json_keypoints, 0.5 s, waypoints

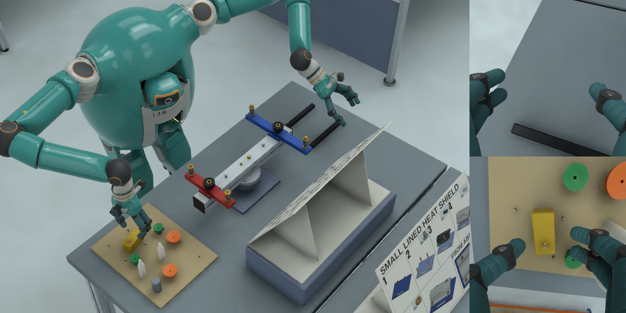R 417 -361 76, 2 1 -100, 95 31 2, 48, tips 0 -33 145, 12 32 146, -12 32 146. L 541 428 101, 70 26 -67, 34 -94 -1, 90, tips 0 54 146, 12 -53 147, -12 -53 146. Base. Camera 1474 -882 1560, -52 45 -73, 68 74 -3
{"right": {"points": [414.6, -361.9, 195.9, 385.0, -371.7, 75.2, 449.1, -350.4, 76.6], "thumb": [0.0, -32.9, 145.4], "index": [11.5, 31.7, 146.2], "middle": [-11.5, 31.8, 146.5]}, "left": {"points": [457.2, 396.8, 181.2, 559.6, 376.8, 100.4, 521.7, 480.0, 101.6], "thumb": [0.0, 54.2, 145.7], "index": [11.5, -52.8, 146.6], "middle": [-11.5, -52.7, 146.4]}, "base": [0.0, 0.0, 0.000]}

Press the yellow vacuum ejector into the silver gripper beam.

{"right": {"points": [415.3, -368.2, 182.7, 384.4, -378.1, 62.4, 448.0, -357.1, 63.0], "thumb": [0.0, -31.5, 145.4], "index": [11.5, 30.3, 146.2], "middle": [-11.5, 30.4, 146.5]}, "left": {"points": [457.3, 397.1, 181.0, 559.7, 377.2, 100.3, 521.8, 480.4, 101.5], "thumb": [0.0, 54.5, 145.7], "index": [11.5, -53.2, 146.5], "middle": [-11.5, -52.5, 147.0]}, "base": [0.0, -0.1, 0.000]}
